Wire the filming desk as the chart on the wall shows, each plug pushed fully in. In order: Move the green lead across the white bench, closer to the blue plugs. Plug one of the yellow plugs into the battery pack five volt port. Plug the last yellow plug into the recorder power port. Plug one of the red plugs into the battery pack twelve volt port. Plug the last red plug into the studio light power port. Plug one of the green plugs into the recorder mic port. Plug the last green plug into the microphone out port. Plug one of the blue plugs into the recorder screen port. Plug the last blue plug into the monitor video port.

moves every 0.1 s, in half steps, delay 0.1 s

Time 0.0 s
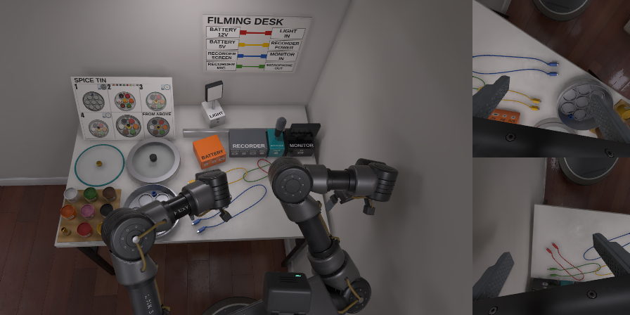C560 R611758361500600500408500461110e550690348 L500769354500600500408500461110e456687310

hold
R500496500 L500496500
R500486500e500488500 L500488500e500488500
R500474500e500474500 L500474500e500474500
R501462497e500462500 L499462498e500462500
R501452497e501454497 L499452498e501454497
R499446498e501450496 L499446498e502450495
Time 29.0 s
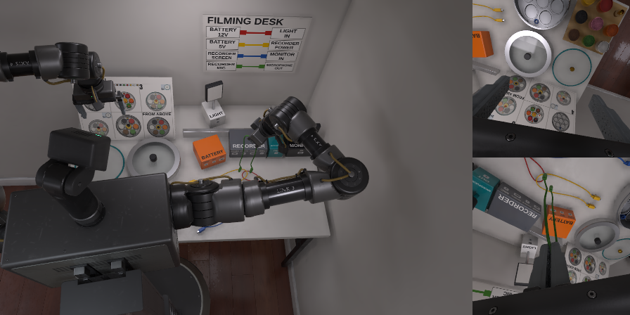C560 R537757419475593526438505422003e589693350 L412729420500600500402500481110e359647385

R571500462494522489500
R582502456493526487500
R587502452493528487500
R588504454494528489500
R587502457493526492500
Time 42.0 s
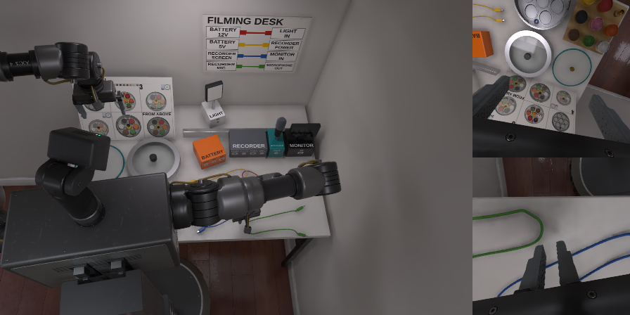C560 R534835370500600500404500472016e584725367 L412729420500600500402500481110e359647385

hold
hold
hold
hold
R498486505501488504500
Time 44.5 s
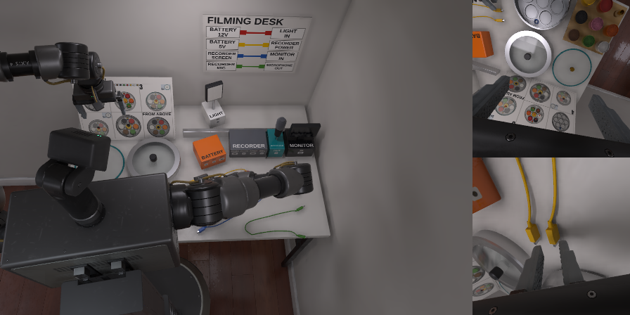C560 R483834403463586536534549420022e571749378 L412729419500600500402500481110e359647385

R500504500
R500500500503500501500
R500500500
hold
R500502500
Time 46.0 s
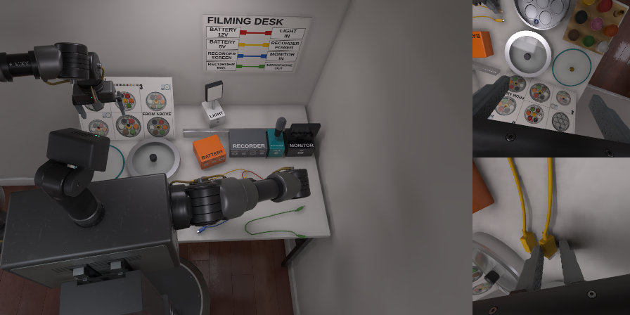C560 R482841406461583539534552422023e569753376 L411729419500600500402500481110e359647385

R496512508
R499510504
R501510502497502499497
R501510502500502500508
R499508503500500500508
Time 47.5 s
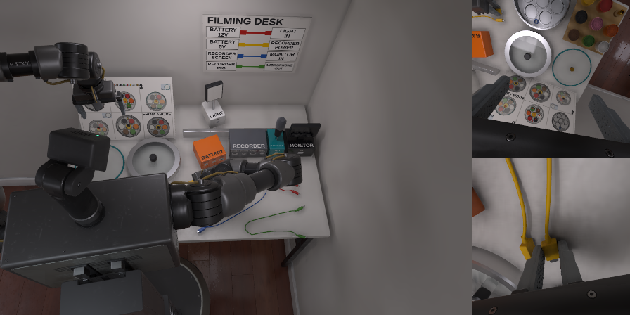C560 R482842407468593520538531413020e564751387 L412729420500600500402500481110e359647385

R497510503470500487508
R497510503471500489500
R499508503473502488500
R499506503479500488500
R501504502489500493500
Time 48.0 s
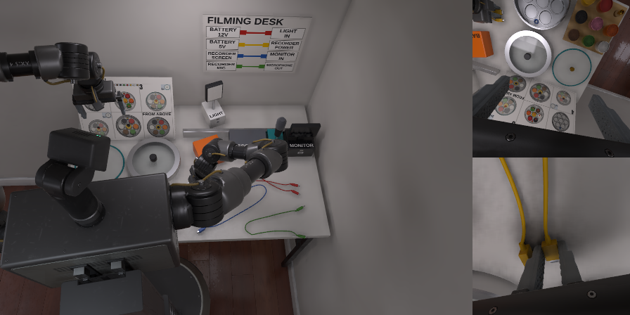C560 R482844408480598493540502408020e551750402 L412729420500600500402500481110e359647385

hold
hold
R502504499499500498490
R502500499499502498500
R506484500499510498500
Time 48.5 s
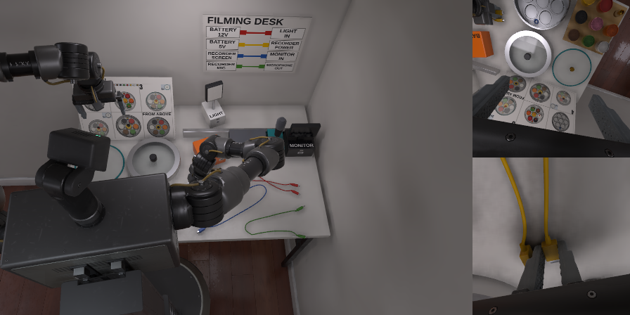C560 R482844408481598492539500408019e550750403 L412729419500600500402500481110e359647385

R515462499500522500500
R522440503500536500500e535460492
R529430509500548500500e541452490
R536432519500554500500
R542442528500558500500
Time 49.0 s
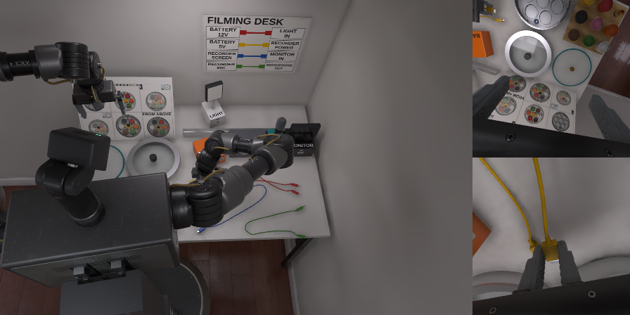C560 R487831409480598498511500401019e557743401 L412729420500600500402500481110e359647385

R544458535498558501500
R544472542497560499500
R546484545499560498500
R548496547502560499500
R546508547502560499500
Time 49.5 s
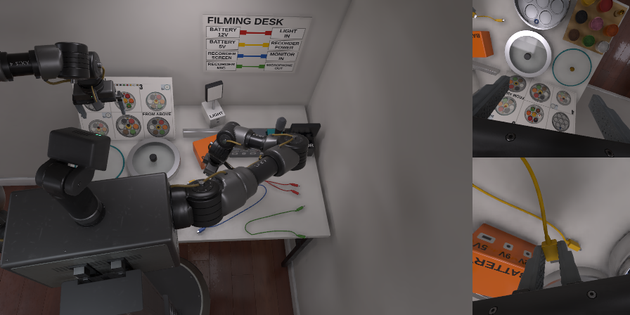C560 R499822419482598508458500409019e566735396 L412729420500600500402500481110e359647385

R546518545500560500500
R542530542500558500500
R539538537500556500500
R529538528502548499500e496512499
R522536520502540499500
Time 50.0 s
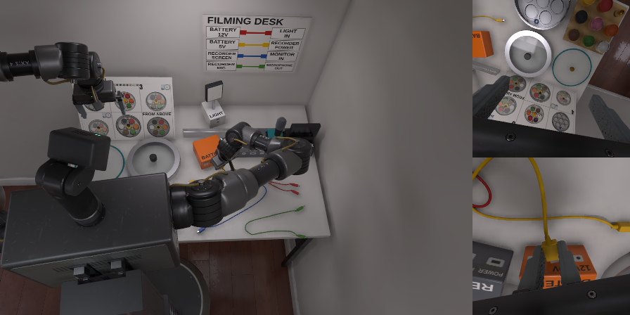C560 R510830431489598516416499446019e568737392 L412729420500600500402500481110e359647385

R514530514502528499500
R507524508500520500500
R504512505500510500500
R501504502500504500500
hold
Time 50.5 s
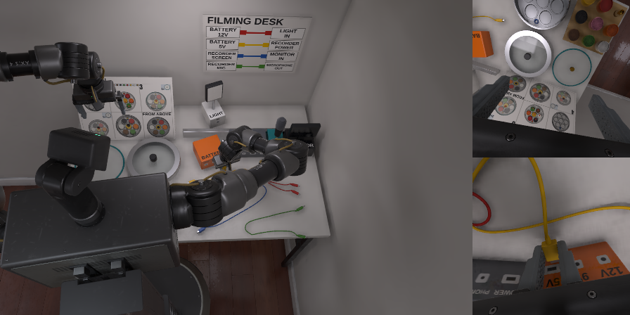C560 R513835433492598519408500460019e566739393 L412729420500600500402500481110e359647385

hold
R503498503
R506498511
R505498513
R500498513
R496498512
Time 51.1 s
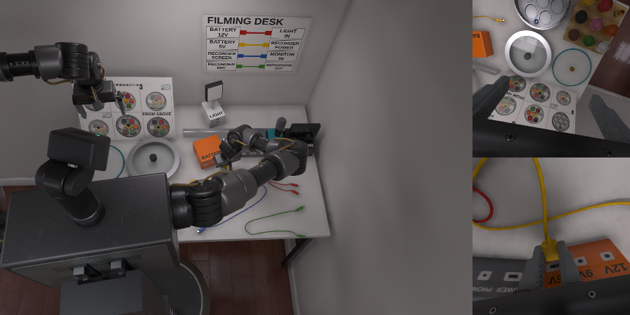C560 R513835435492598519408500460019e566739393 L412729420500600500402500481110e359647385

R494498513
R493498511
R497500510
R496502508
R496504508
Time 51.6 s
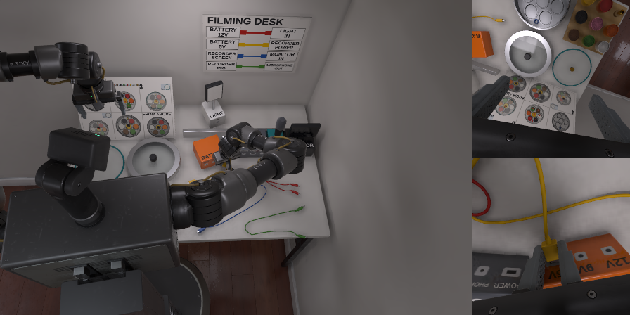C560 R513835437492598518409500460019e565739394 L412729419500600500402500482110e359647385

R496504512
R493504515501500502500
R491504518
R490504520
hold
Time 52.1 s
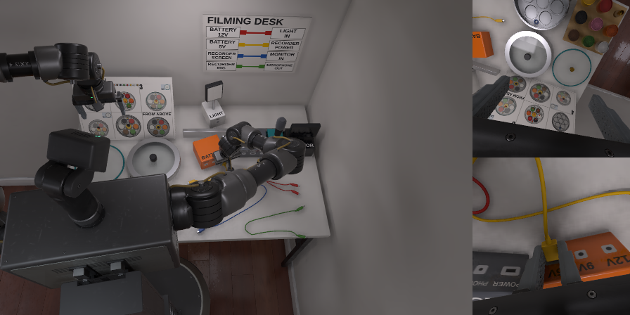C560 R512835438491598518409499460019e564740395 L412729419500600500402500482110e359647385

hold
R494502513
R496500512
hold
R494498513
hold
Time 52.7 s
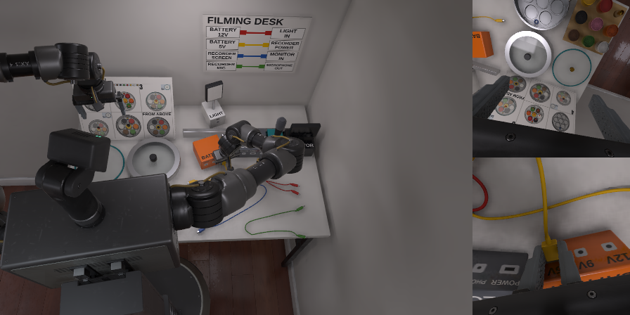C560 R512835439491598517409499459019e563740396 L412729419500600500402500481110e359647385

hold
R496498508
R497498503503500501514
R496498501503500501510
hold
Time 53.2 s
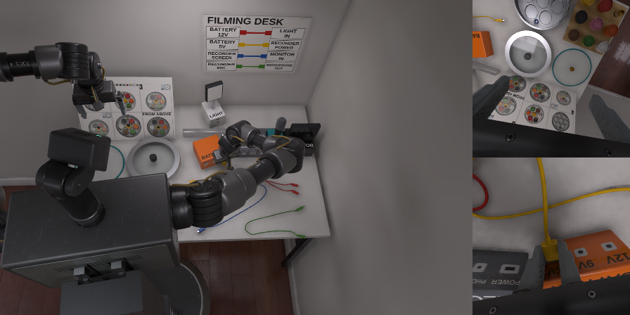C560 R512835439491598518409499459020e564740395 L412729420500600500402500481110e359647385

hold
R501496497
R502480493502498499500
R500462489501492497494 L502500499
R493452479502480495500
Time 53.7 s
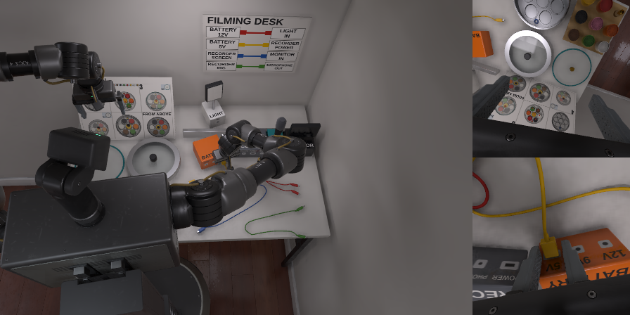C560 R512832438491598519409500458023e565739395 L412729420500600500402500481110e359647385

R484450472505468490500
R474452467508456487500
R467454465510448486500 L496500499
R464466464511446488500e494488513
R462476465512444487500
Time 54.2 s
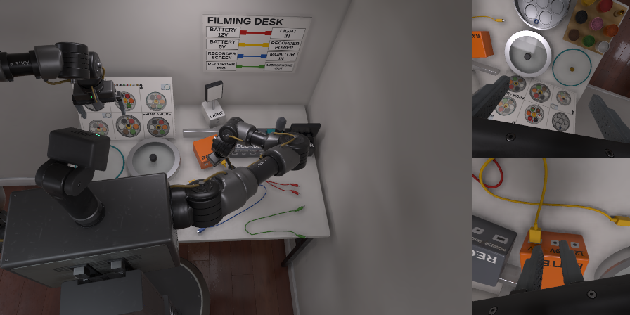C560 R505819430493597524434513426023e566733396 L411729420500600500402500481110e359647385

R461488467515444488500
R458496470516442492500
R456506471517444494500
R456512471519444493500
R456522471520444497500
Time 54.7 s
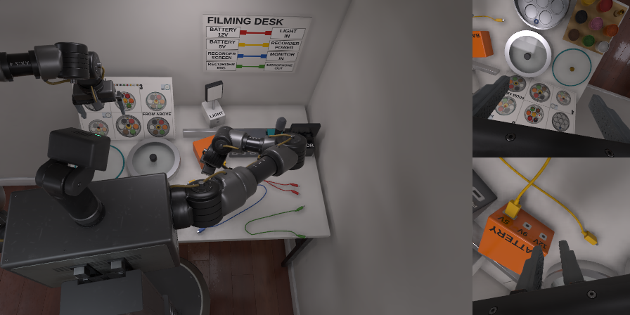C560 R495818423487594532474528408023e565736396 L412729420500600500402500481110e359647385

R454530472521444499500
R456538471520446502500
R457544473520446503500
R465546478518454504500
R472544482517462505500e506528464
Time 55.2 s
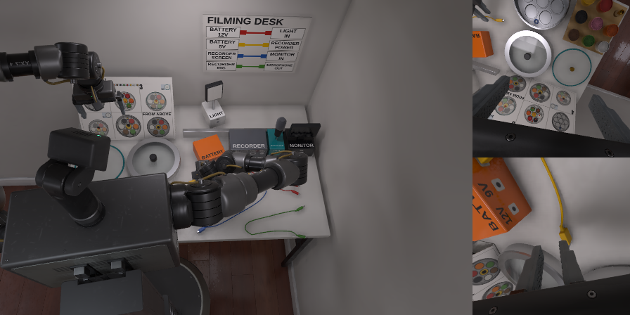C560 R483829415469587538523545414023e568748384 L412729420500600500402500481110e359647385

R479536488512472504500e502520476
R485528493508480504500
R490514497 L500500500
hold
R499500498501500502500
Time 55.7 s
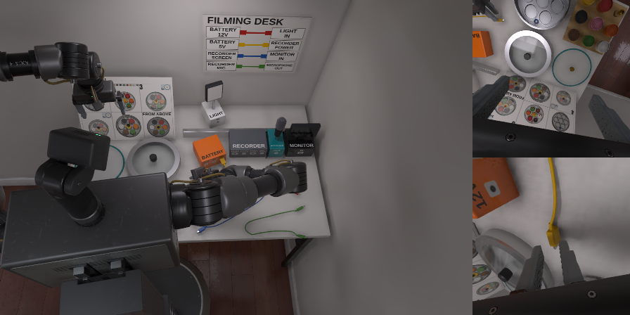C560 R479835413461584537535551421023e568752380 L412729420500600500402500481110e359647386

hold
R500500500
R498502501
R498512501
R498522501502502499500
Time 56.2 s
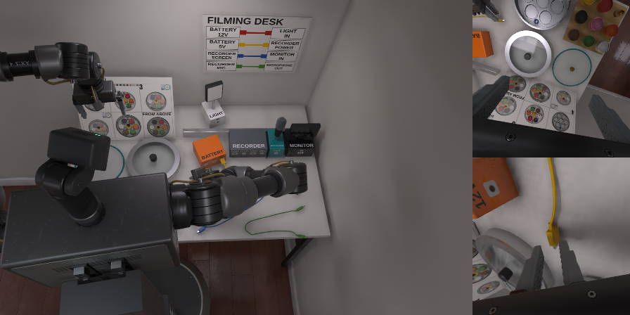C560 R479836413461584538534551421023e568752380 L412729420500600500402500481110e359647386

R500526500
R500522500
R499518503
R497510503
R496506508
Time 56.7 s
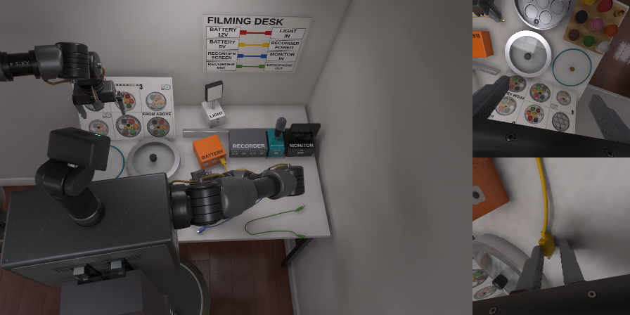C560 R479841413461584539534552422023e566756379 L412729420500600500402500481110e359647386

R495506510
R495508510
R496510508
R498510505
R499510503
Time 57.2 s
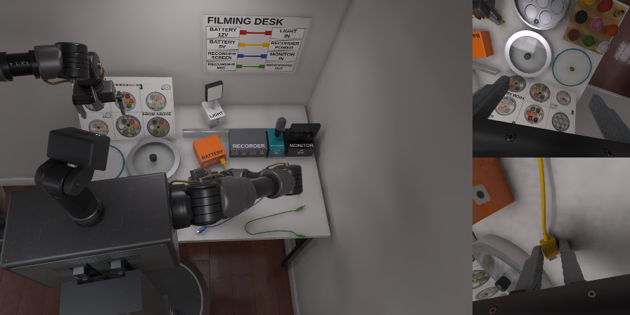C560 R478841416461583539533553422024e565756380 L412729420500600500402500481110e359647386

R499510503497500499497
R499510503497500499508
hold
R499508503498500501497
hold
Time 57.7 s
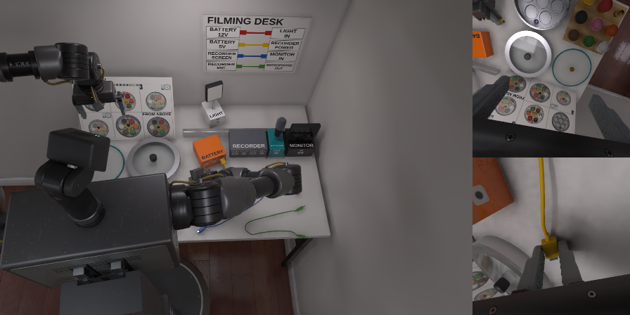C560 R478841416462584538534551421021e565756381 L412729419500600500402500482110e359647386

R499508503
hold
R499506503500500500497
hold
hold
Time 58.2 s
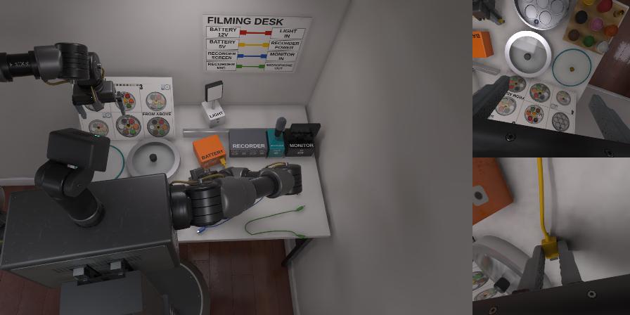C560 R478841416461584538534551421019e565756381 L412729419500600500402500481110e359647386

hold
R498508505492500496500
R496510506483500493500
R496512506475500490500
R496512506470500487496
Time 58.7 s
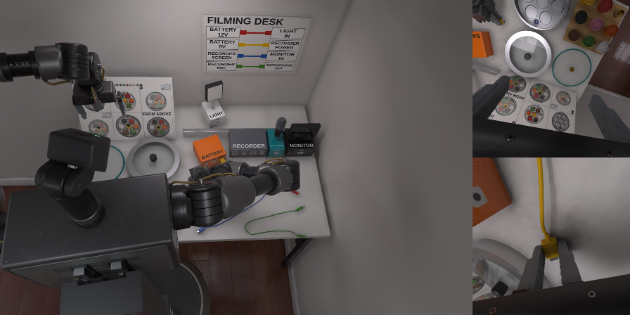C560 R478842416464588531535544417020e563755384 L412729419500600500402500481110e359647386

R496512508469500485508
R496512508470500487500
R496512508469500485500
R498510507469500485500
R498508505472500487500
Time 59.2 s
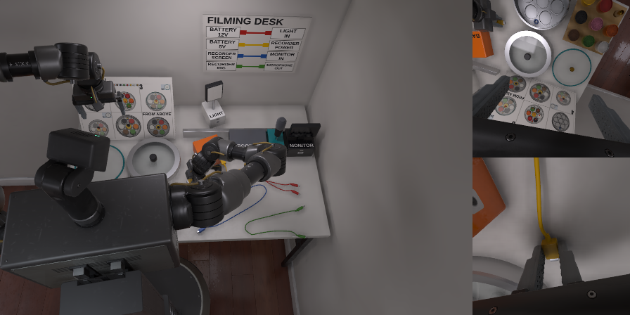C560 R477843417475597505539515409020e552753398 L412729419500600500402500481110e359647386

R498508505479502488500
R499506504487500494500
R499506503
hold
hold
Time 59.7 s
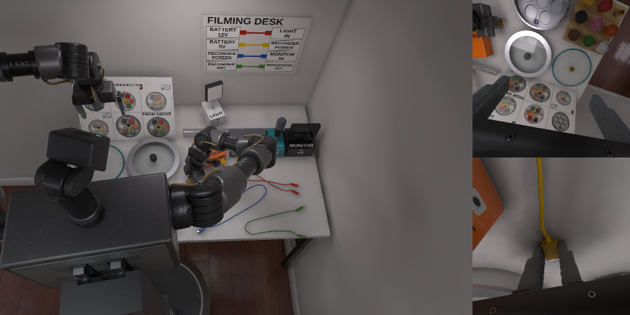C560 R477843418481598491540500408020e544753405 L412729419500600500402500481110e359647386

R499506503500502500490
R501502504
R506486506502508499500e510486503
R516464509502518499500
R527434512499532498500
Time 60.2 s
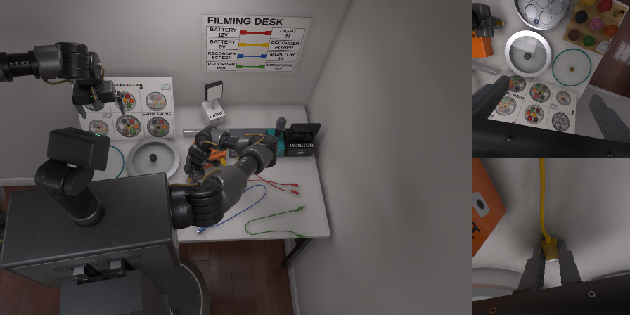C560 R478840419481598493533500406019e546750406 L411729420500600500402500481110e359647385

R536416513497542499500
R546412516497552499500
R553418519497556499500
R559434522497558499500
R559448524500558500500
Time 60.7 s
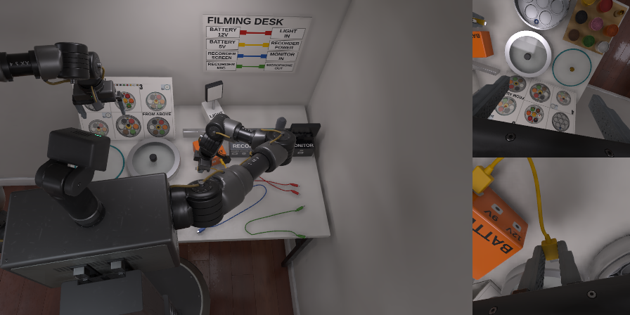C560 R491819423480598501488499401019e559738401 L412729420500600500402500481110e359647385

R561462523500558500500
R561474523500560500500
R560488521499560498500
R559500524499558498500
R557512524500558500500
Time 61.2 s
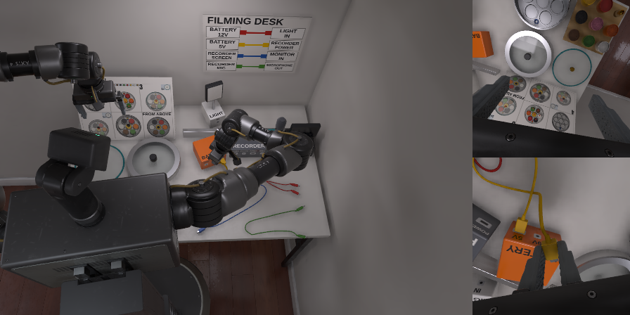C560 R505814429484598510443499418019e567732395 L412729420500600500402500481110e359647385

R558522526502558499500
R554534528502558499500e513500483
R548542528502558499500
R539548527503556501500
R532550525503550501500
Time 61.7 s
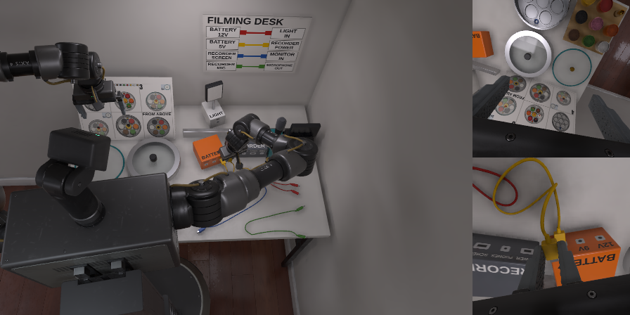C560 R519822436491598517409499458019e571732390 L412729420500600500402500481110e359647385

R524550521502544499500
R516548520502538499500
R507538514504528499500
R506528511502520499500
R502514506
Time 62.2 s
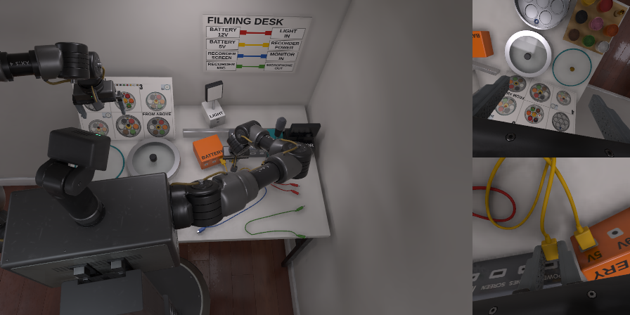C560 R524834441498598521400500491019e568739390 L412729420500600500402500481110e359647385

R500506500500504500500
R499500498
hold
hold
hold
R506498504
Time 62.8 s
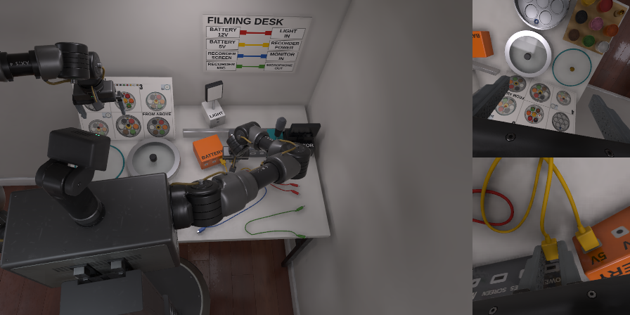C560 R524835441498598521400499494019e568740390 L412729420500600500402500481110e359647385

R510498509498500501500
R510498511
R504500511498500501500
R502500512
R500500513
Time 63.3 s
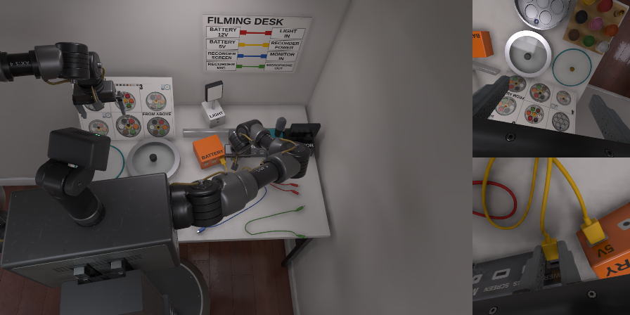C560 R526835444498598520400499494019e567740391 L412729420500600500402500481110e359647385

R500500513
R498500511
R500504511
R500508511
R499508515
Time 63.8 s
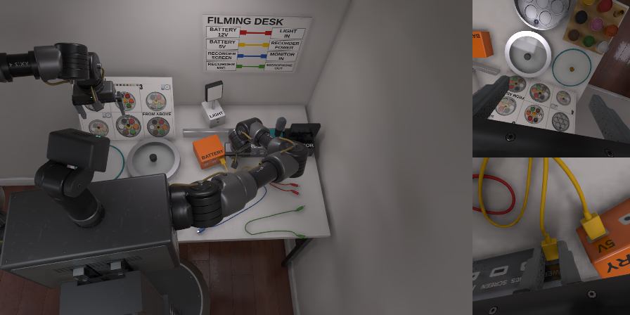C560 R526835445498598519400499494019e566740392 L412729419500600500402500482110e359647385

R500508517
R499508522
R500508523
hold
R500508517
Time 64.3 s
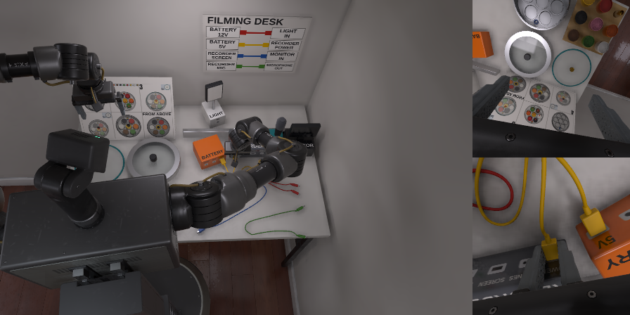C560 R526835447498598519400499494019e565741393 L411729419500600500402500482110e359647385

R500504517
R499500515
hold
hold
hold
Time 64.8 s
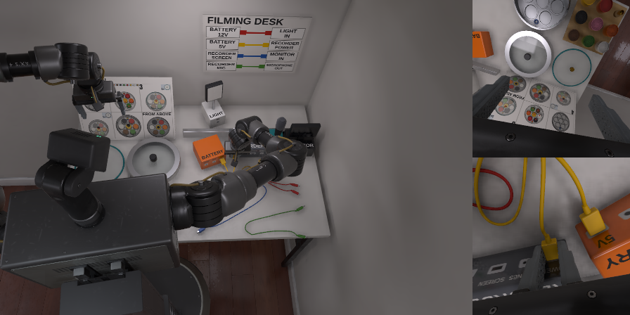C560 R526835447498598519400499494019e565741393 L412729419500600500402500481110e359647385

R499498509
R499498504503500501514
R499498503503500501510
hold
hold
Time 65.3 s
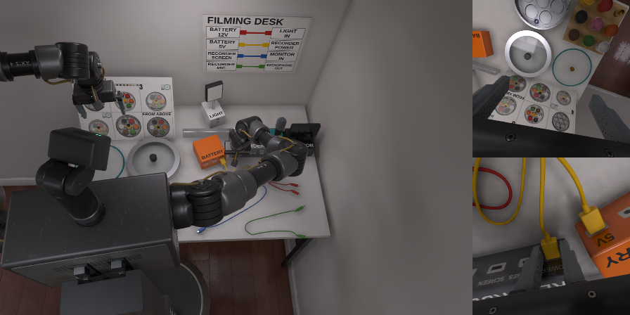C560 R525835447497598520400498494029e565741393 L412729420500600500402500481110e359647385

R501496497
R501490497
R501482497
R500472500
R499466498
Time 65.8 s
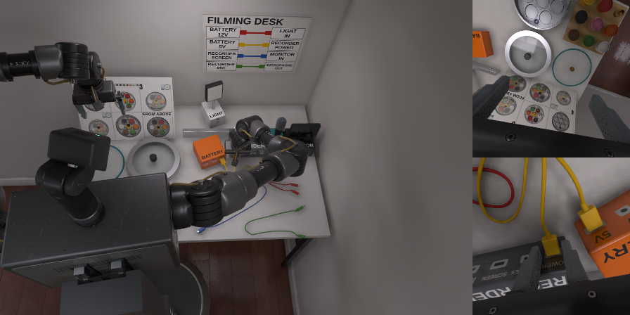C560 R526832447497598520400499494029e566740392 L412729420500600500402500481110e359647385

R497468499
R499476498
hold
R500496500
hold
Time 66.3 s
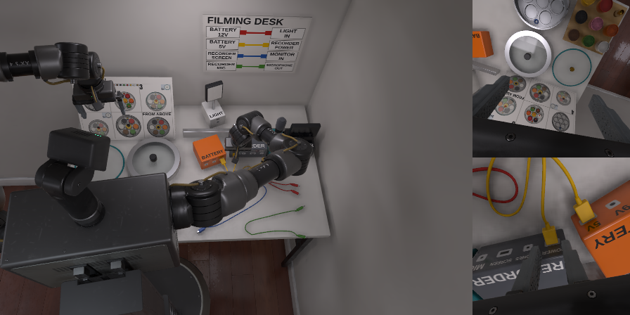C560 R526826446497598520400499494029e568737392 L412729420500600500402500481110e359647385

hold
Re501490504
Re500480511
Re499470515
Re499468515
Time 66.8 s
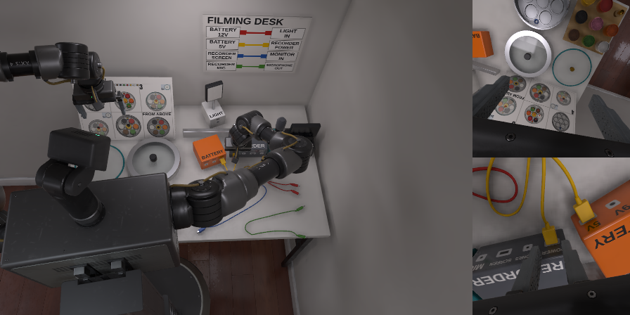C560 R526826447497598520400499494029e568735393 L412729420500600500402500481110e359647385

Re497468516
Re498470513
Re495470517
Re493470517
Re491470518
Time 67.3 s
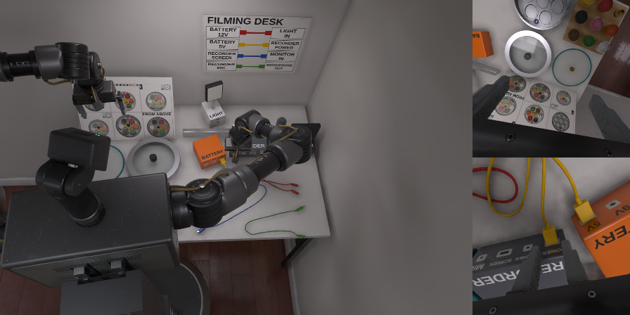C560 R526826447497598520400498494029e567727397 L412729420500600500402500481110e359647385

Re490470519
Re492478513
hold
hold
hold
